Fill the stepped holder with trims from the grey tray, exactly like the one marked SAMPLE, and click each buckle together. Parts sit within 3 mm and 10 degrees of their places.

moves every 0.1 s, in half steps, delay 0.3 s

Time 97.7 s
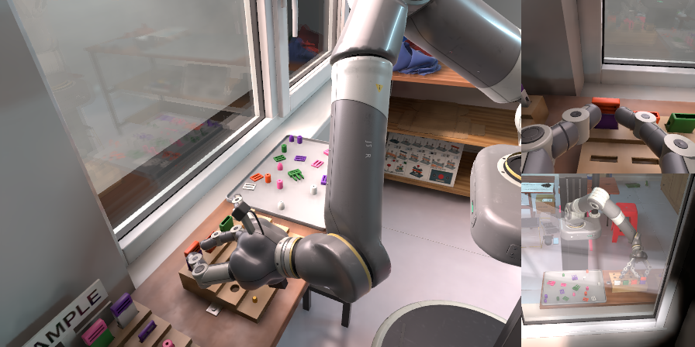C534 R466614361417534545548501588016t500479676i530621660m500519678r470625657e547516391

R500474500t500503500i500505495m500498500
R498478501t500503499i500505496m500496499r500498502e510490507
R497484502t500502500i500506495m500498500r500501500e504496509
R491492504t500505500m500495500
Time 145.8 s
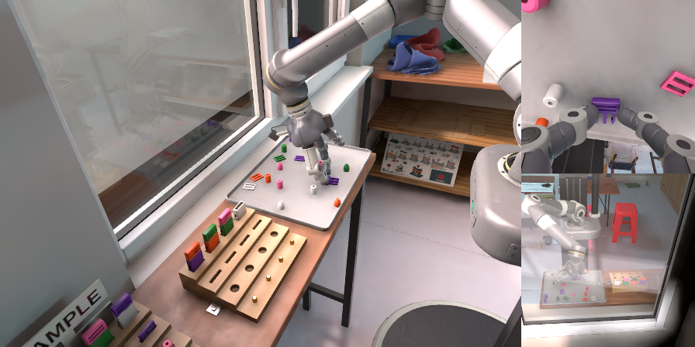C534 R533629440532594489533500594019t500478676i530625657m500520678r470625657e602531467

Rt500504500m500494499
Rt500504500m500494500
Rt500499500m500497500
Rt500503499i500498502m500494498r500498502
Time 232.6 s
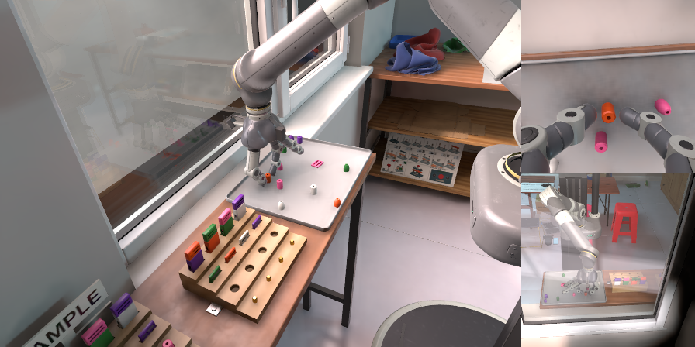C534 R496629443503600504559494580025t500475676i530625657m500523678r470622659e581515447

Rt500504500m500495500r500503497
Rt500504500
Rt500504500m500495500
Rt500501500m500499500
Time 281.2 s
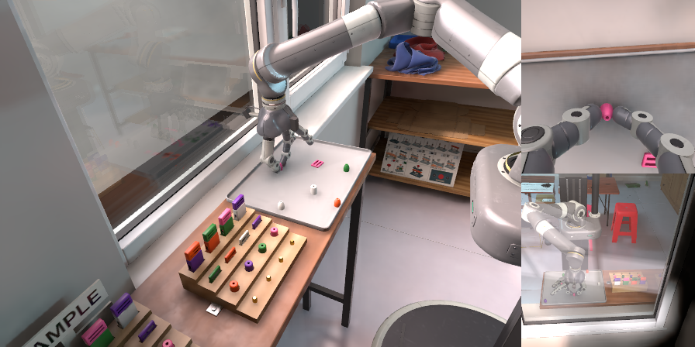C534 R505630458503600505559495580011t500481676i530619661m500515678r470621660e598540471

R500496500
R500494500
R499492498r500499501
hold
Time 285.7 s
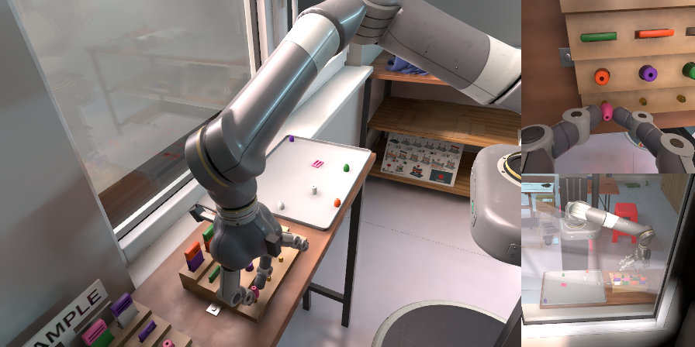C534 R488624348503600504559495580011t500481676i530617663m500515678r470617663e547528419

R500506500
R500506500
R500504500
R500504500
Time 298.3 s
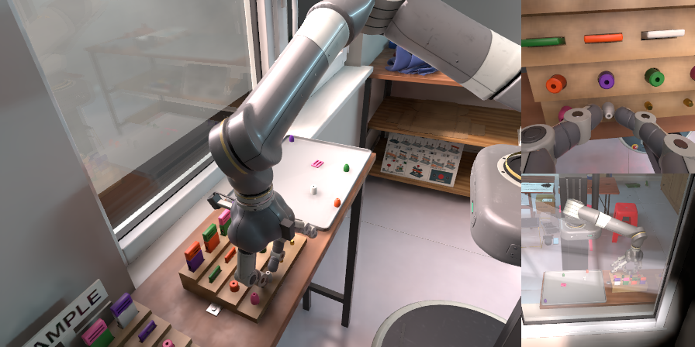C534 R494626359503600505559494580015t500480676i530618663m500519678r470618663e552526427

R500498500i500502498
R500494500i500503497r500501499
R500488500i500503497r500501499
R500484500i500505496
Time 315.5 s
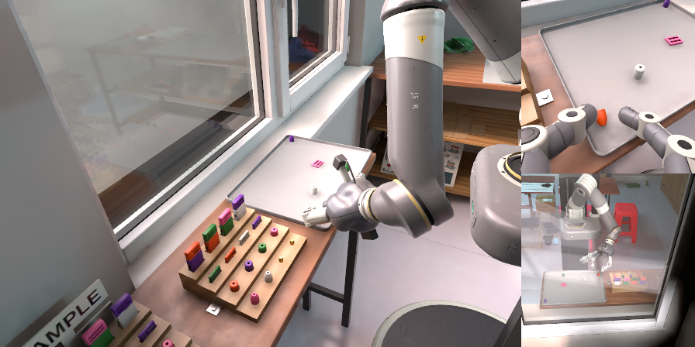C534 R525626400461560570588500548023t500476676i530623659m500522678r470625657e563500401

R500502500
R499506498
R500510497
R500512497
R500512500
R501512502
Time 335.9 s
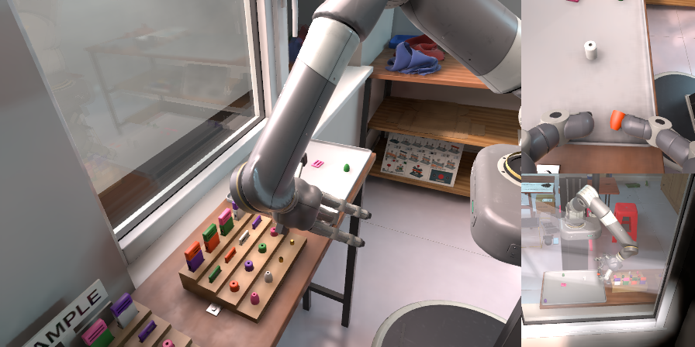C534 R518632404533574558587500450027t500474658i530622659m500524660r470625657e553512405

R495502506500496500500
R496502508
R498500504
hold
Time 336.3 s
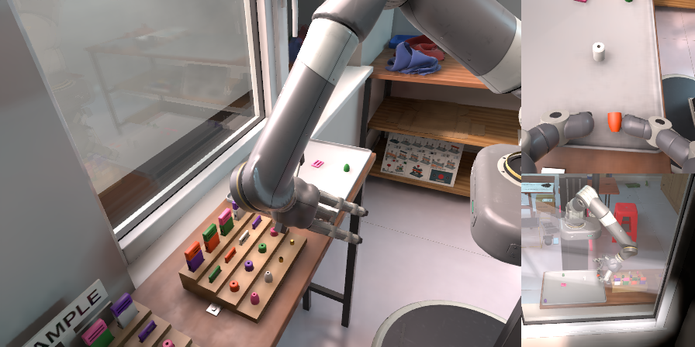C534 R517633406532574559588499453027t500474658i530622659m500524660r470625657e553512406

hold
Ri500503498m500499500
R503500500501492502500m500499499
R507500503501484502500i500500499m500498499r500498502
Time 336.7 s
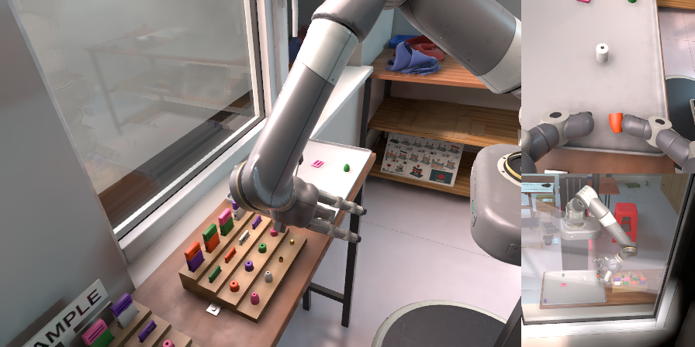C534 R517633406532574559588500453027t500474658i530622659m500524660r470625657e553512406

R507500503501482502500t500504500i500501499m500497500r500499500
R502502503501486502500t500501500i500499501m500499500r500499501
R498504501500492503500i500498502m500499500r500499501
R498504501i500501500m500499500r500503498
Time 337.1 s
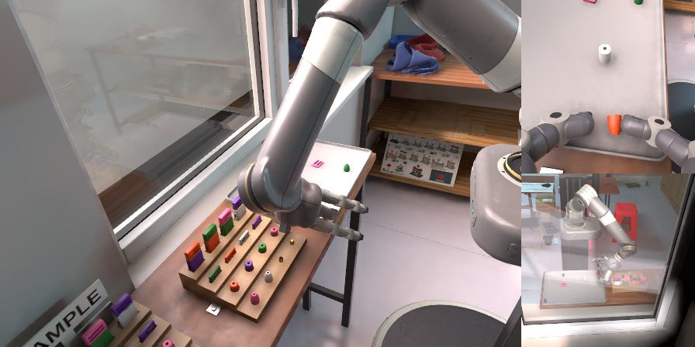C534 R518633407525574562592501462025t500474658i530623658m500522660r470624658e554511406

R500504500t500500499i500498501r500501499
R500506500t500501500i500501499r500502498
Ri500498502m500499500r500500499
R500502500t500501500i500502499r500502498
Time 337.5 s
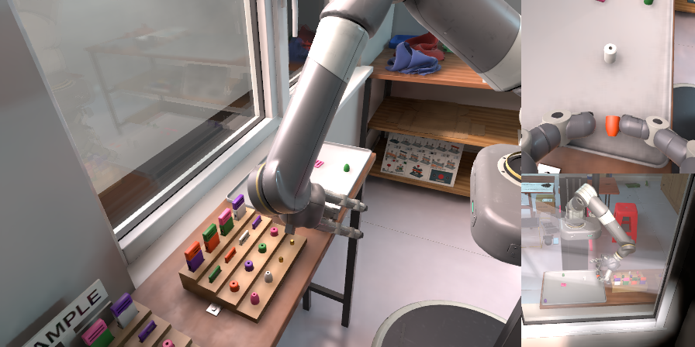C534 R517634407522574563594502465023t500475658i530623658m500521660r470623659e554510407

R500502500i500498502m500499500r500501499
R500504500i500502498r500505496
Rt500501500m500500501
R500500500t500501501
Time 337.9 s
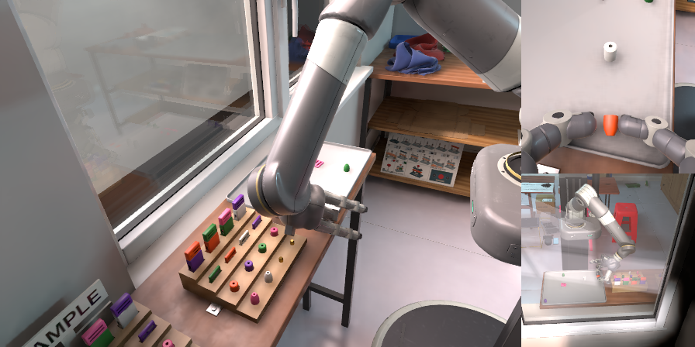C534 R517635407522574563594502465021t500476658i530623658m500520660r470620661e554511406

Rt500502501
Rm500501500
hold
hold
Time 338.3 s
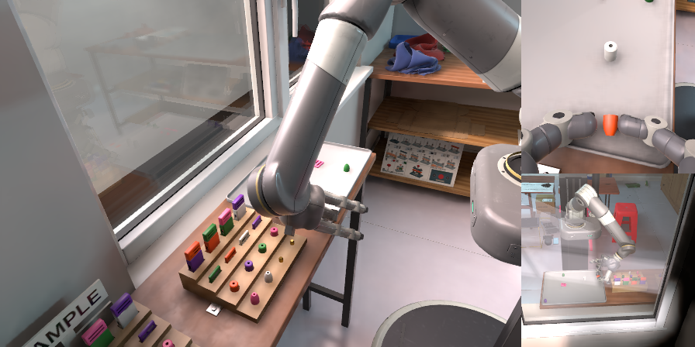C534 R517635407522574563594502465020t500477658i530624657m500520660r470624657e554511406

hold
hold
hold
Rt500504500m500495500
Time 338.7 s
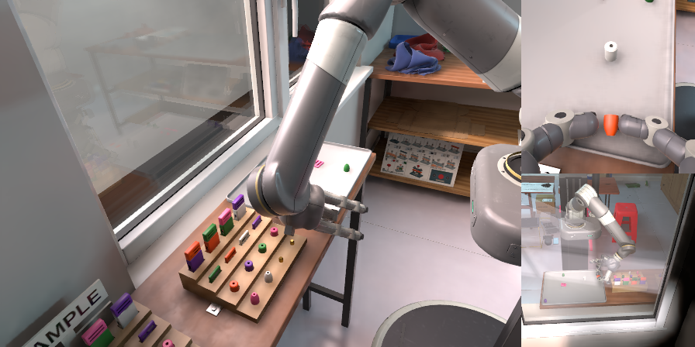C534 R517635407522574563594502465019t500478658i530625657m500521660r470624657e554511406

hold
Rt500504500m500495500
Rt500503500m500495500
Rt500499500m500499500
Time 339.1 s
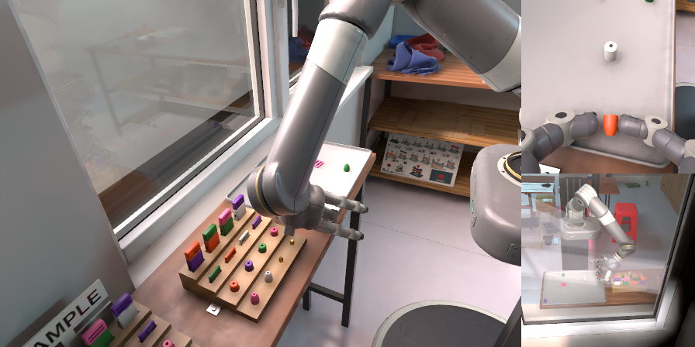C534 R517635407522574563594502465014t500480658i530625657m500518660r470624657e554511406

Rt500500499i500497503m500497498r500498501
Rt500501498i500493506m500496497r500494505
Rt500502499i500493506m500496498r500493506
Rt500501500i500492506m500498500r500492506
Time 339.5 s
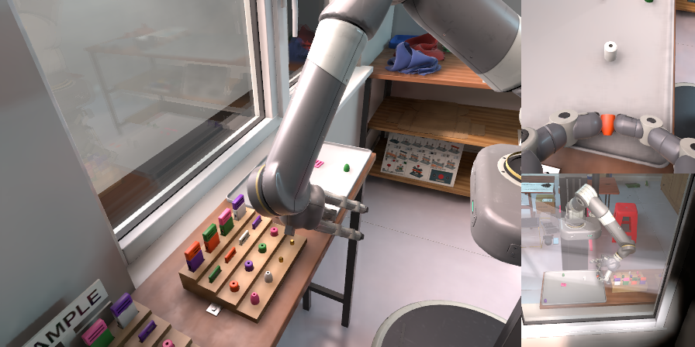C534 R517635407522574563594502465011t500481658i530624657m500516660r470624658e554511406

Ri500493505m500498500r500492506
R500498500i500494505
Ri500495504r500495503
R500498500
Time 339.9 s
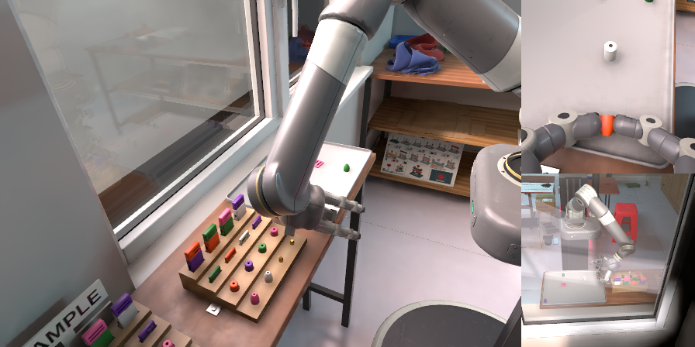C534 R517635407522574563594502465011t500481657i530615664m500515660r470615665e554511406

R500498500t500502500i500502498r500498501
R500496500i500502498m500498499
R500496500i500501499
R501496502t500502499i500498501m500497499
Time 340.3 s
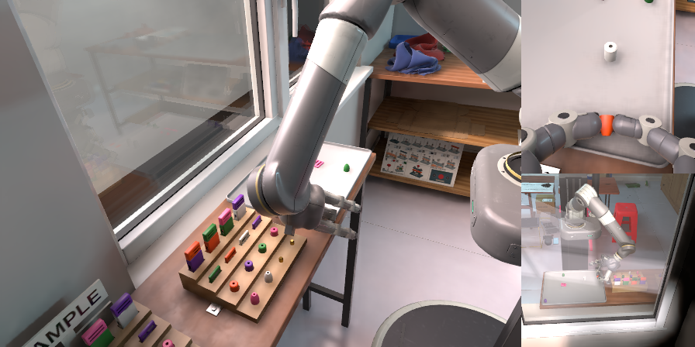C534 R517634407522574563594502465010t500481657i530611668m500515660r470610668e554511406

R501496502
R500496500
hold
hold
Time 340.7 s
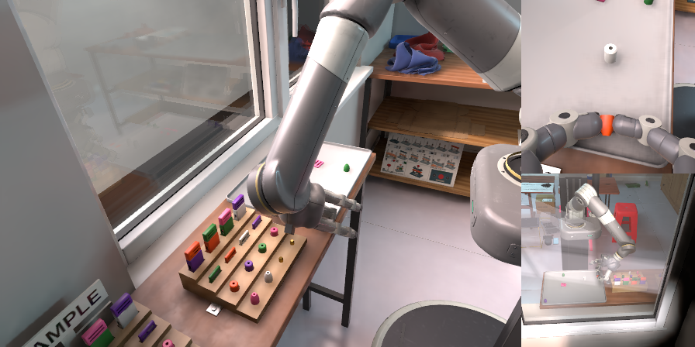C534 R517634407522574563594502465009t500482658i530611667m500515660r470610668e555510406

hold
R500498500497500500500
R501498502496500501500
R501498502492500503500
R501498502491502504500
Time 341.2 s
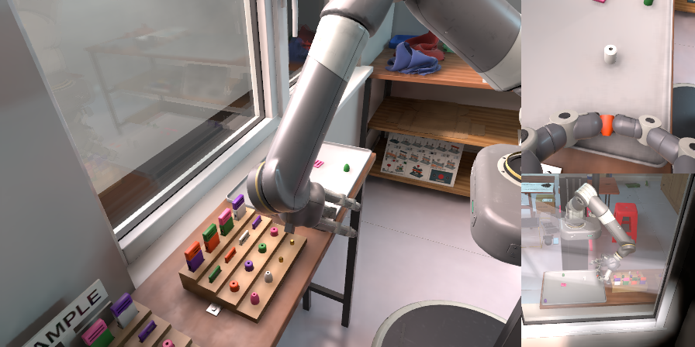C534 R517633407522575562594501465009t500482658i530611668m500515660r470610668e555510407

R503498500488502504500
R502500503485502503500
R501498502484502504500
R501498502483502507500
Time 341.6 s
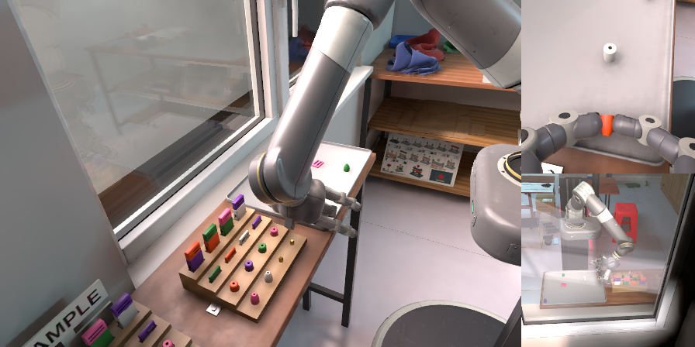C534 R517633407521580557593501464009t500482658i530611668m500515660r470610668e558507410

R501498502483504507500
R502496503480504507500
R502496503479502505500e535490542
R503498505480502507500
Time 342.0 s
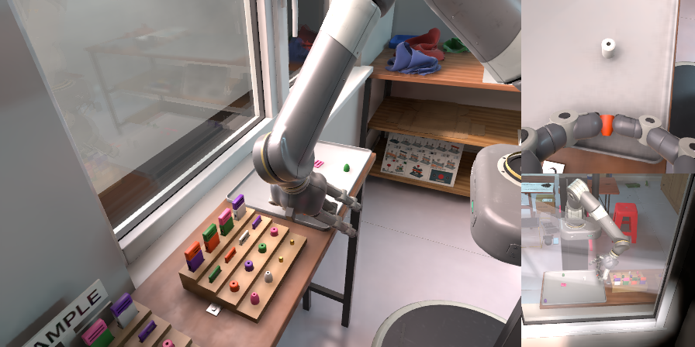C534 R518633407518587546592501462009t500482658i530611668m500515660r470610668e564504416

R502500503480504507500
R502498503480504507500
R502498503480502510500
R502500503480502510500
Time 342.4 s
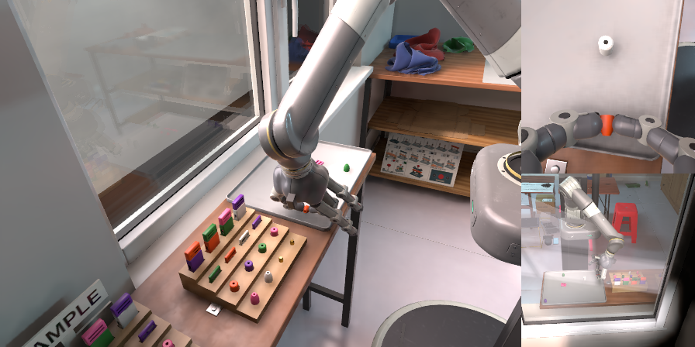C534 R518632407514594532592500460009t500482658i530611668m500514660r470610668e572502424

R502500503480502507500
R501500502480504507500
R502500503481504508500
R502500503480502510500e539508541
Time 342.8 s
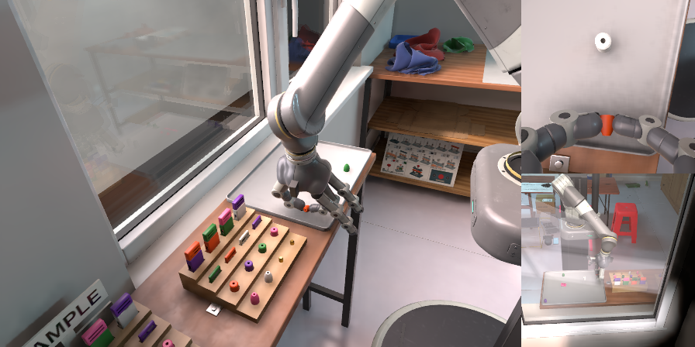C534 R518632408508598518591500458009t500482658i530611668m500514660r470610668e580501430

R502498503480502510500e539512544
R502498503481502508500e539512541
R503500500481502508500
R504502502481502508500
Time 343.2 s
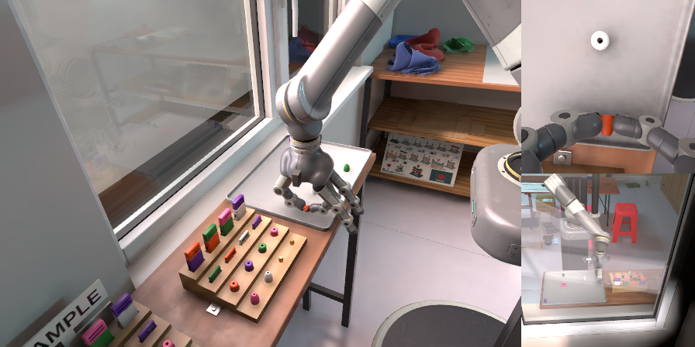C534 R519632408502600503590500456009t500482658i530611668m500514660r470610668e588502438

R503500505480504510500
R502500503479504508500
R501500502481502508500
R501502502481502508500
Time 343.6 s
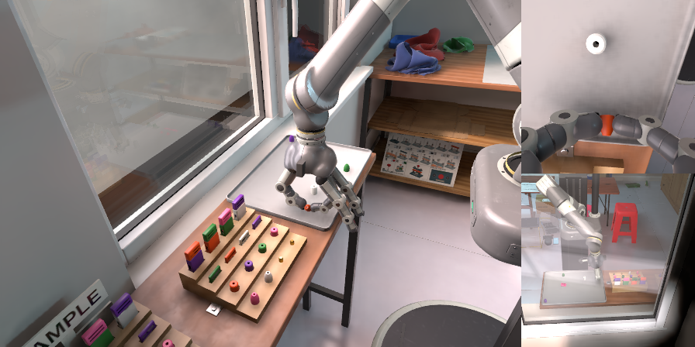C534 R519632408495599489589500454009t500482658i530611668m500514660r470610668e597505447

R501502502480502510500
R503502505481502511500
R502500503483502510500
R504500502481502508500
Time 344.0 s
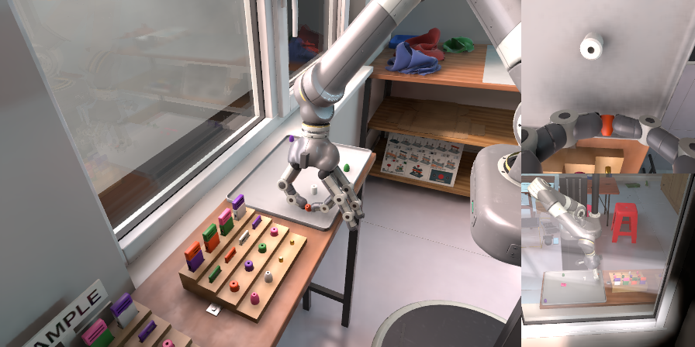C534 R519632408488596475588499453009t500482658i530611668m500514660r470610668e605512456

R504502502480504510500
R502502503481504511500
R501502502483502510500
R501502502481502508500
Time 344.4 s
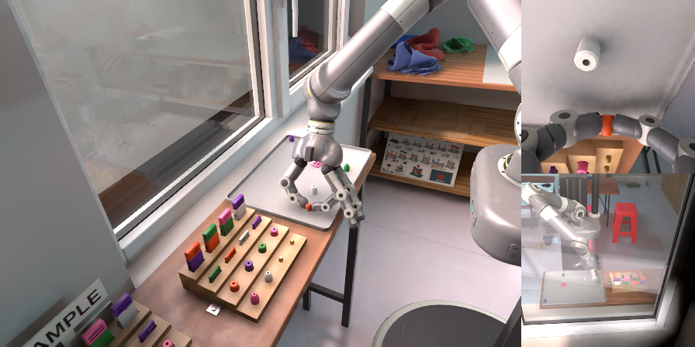C534 R520632408480590462587499452009t500482658i530611668m500514660r470610668e614521465

R502502503481502508500
R502502503484502509500
R501502502486502508500
R500500500487502507500
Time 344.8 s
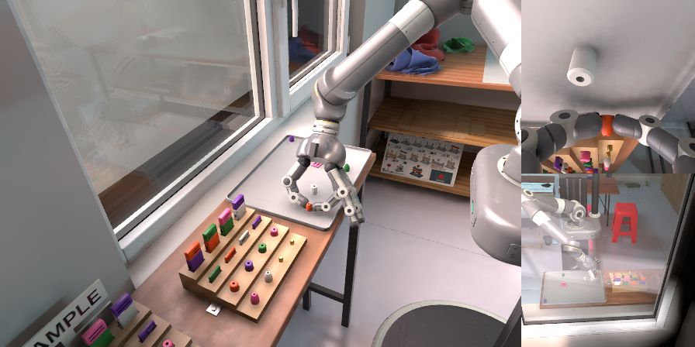C534 R520632409473582450587498450009t500482658i530611668m500514660r470610668e623533472

R500500500489502505500e526548516
R501502502491500504500e526552516
R501502502493500505500e521546512
R500500500495502503500e519536509
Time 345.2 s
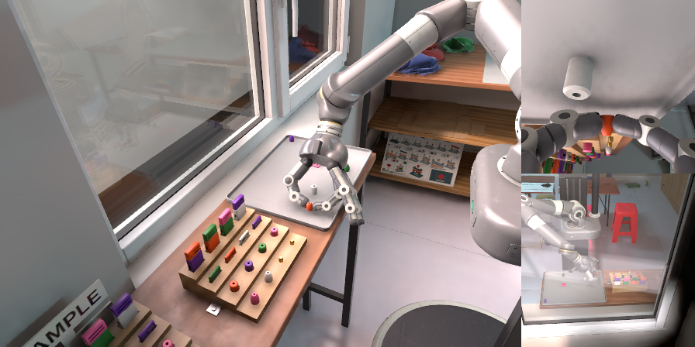C534 R520632409468576443586498449009t500482658i530611668m500514660r470610668e630543475

Re508520504
hold
hold
R500502500
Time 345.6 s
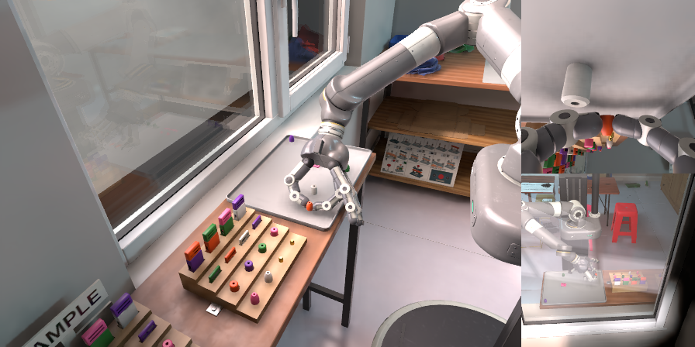C534 R520632409466573440586498449009t500482658i530611668m500514660r470610668e633551477

R500504500
R500506500
R502506499
R502504499
R500504500
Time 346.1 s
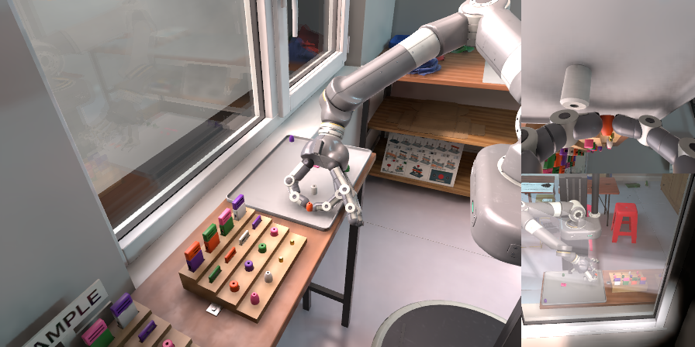C534 R520633409466573440586498449009t500482658i530611668m500514660r470610668e633551477

R500504500
hold
hold
R500502500
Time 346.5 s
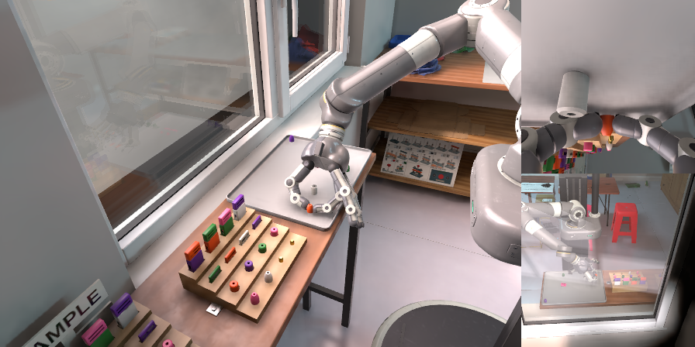C534 R520634409466573440586498449009t500482658i530611668m500514660r470610668e633552478

hold
R500502500
R500500500
hold
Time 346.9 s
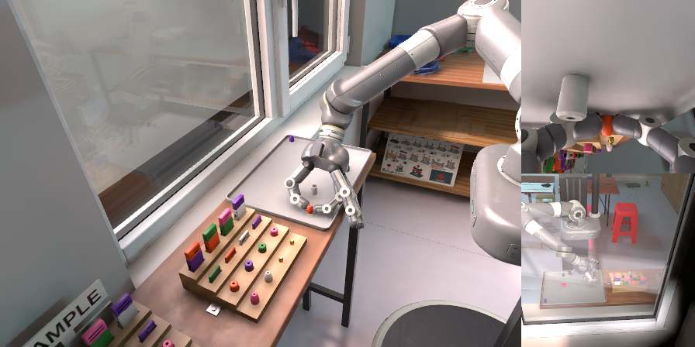C534 R520635409466573440586498449009t500482657i530611668m500514660r470610668e633552478

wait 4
Rt500501500m500499500
Rt500500499m500499500
Rt500498500m500501500
Rt500497500m500503500
Rt500496500m500504499
Rt500493500i500504497m500507499r500504497
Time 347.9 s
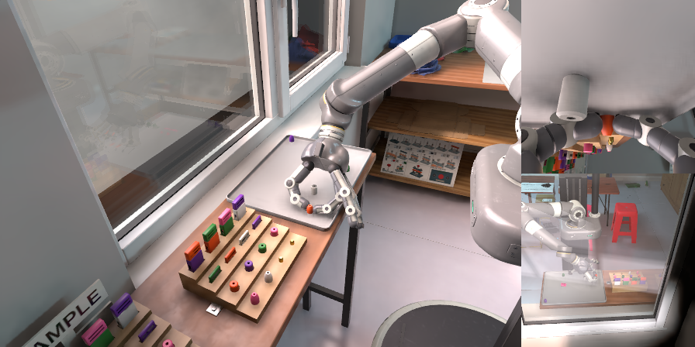C534 R520635409466573440586498449010t500482657i530611668m500515660r470610668e633552478

Rt500492501i500509494m500506500r500509494
Rt500493501i500511492r500510493
Rt500494501i500509493r500509493
Ri500505495r500507495
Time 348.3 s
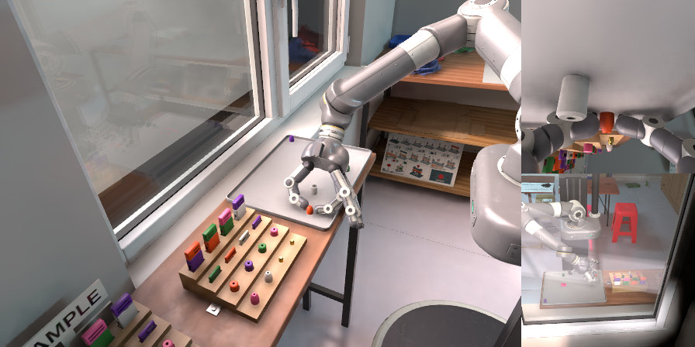C534 R520635409466573440586498449020t500477657i530612666m500520660r470612667e633552478

Rt500497501i500503497r500505496
R500498500i500502498
Rt500499502
Rt500502501i500501499
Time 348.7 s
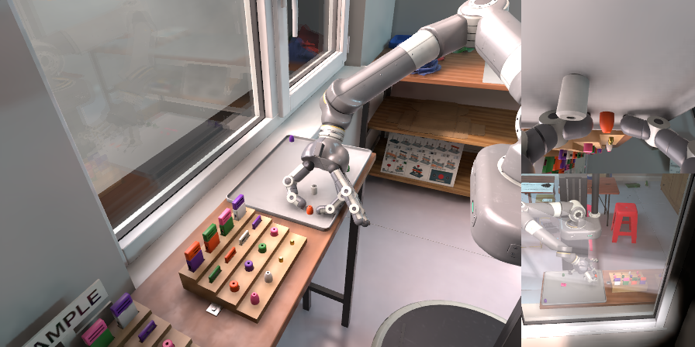C534 R520634409466573441586498449028t500472657i530623658m500523660r470624658e633552478

Rt500504500
Rt500504499
Rt500503499
R500492500502498499500
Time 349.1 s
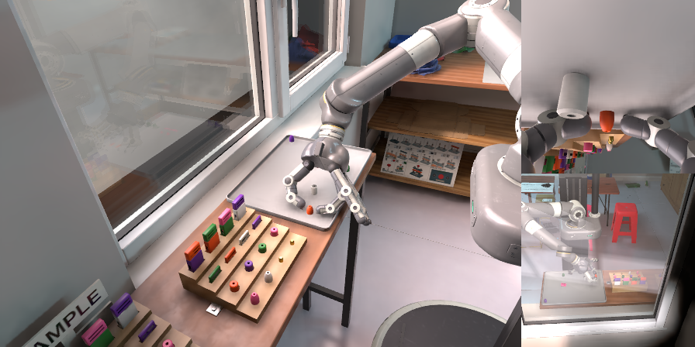C534 R520634409466573441586498449027t500472658i530624657m500523660r470625657e633552478

R500480500507496495500t500501500
R500474500513492493500
R499474498516486496500
R497476500518480497500
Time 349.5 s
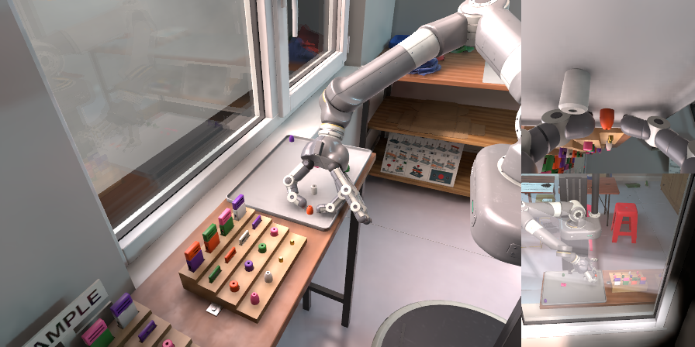C534 R520632409468575442586498450025t500475658i530624657m500523660r470625657e632549477

R497484500517474500500
R497490500517472503500
R499490498517470503500
R499490498518470502500
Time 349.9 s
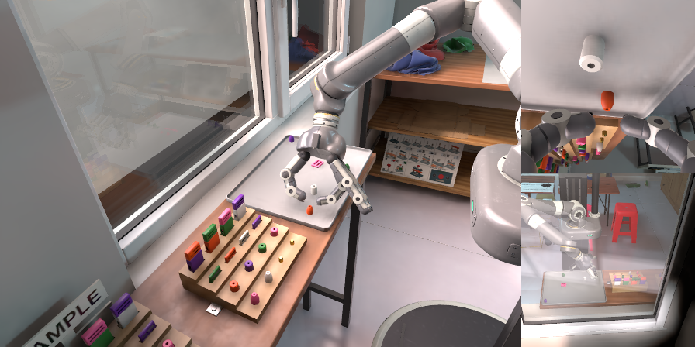C534 R520627409477582448593502463025t500475658i530624657m500523660r470625657e625540474

R496492498518470502500
R496492498517470500500
R497490500517470500500
R499490498517470503500e470488489
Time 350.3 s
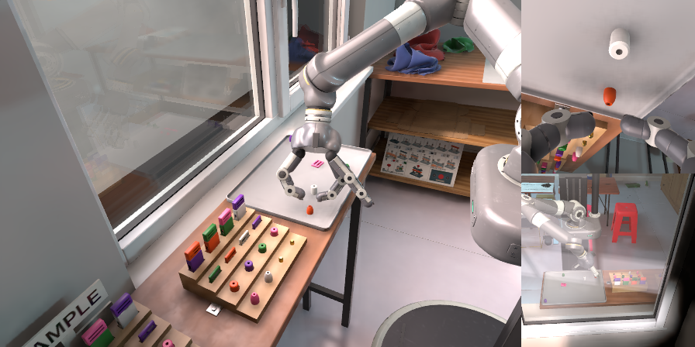C534 R520626409487589455599507486025t500475658i530624657m500523660r470625657e618536472

R499492498517470503500e471488491
R499492498518472502500e469484488
R498492497518470502500e470482485
R498492497517470503500
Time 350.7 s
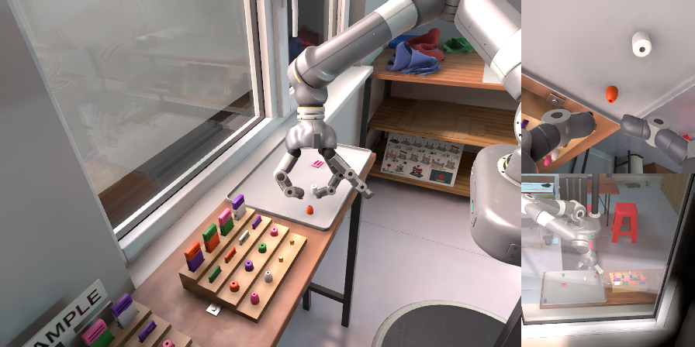C534 R520624409495594465599509511025t500475658i530624657m500523660r470625657e610532470

R499492498517470503500
R500492497518470502500
R499492496518472502500
R498492497518472502500
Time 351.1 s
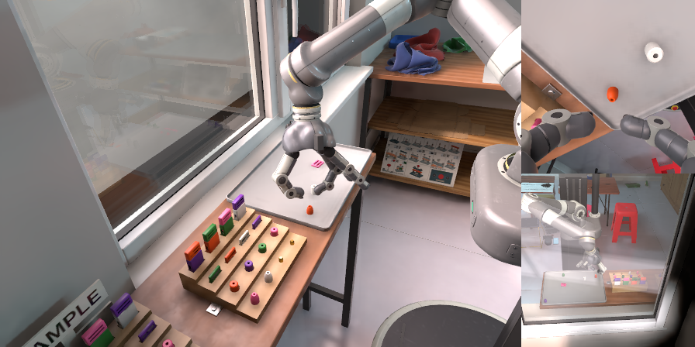C534 R519622409500598478593508535025t500475658i530624657m500523660r470625657e604529467

R500492497517470500500e478488486
R500492497516472501500
R502494499514476502500
R502496499511480502500
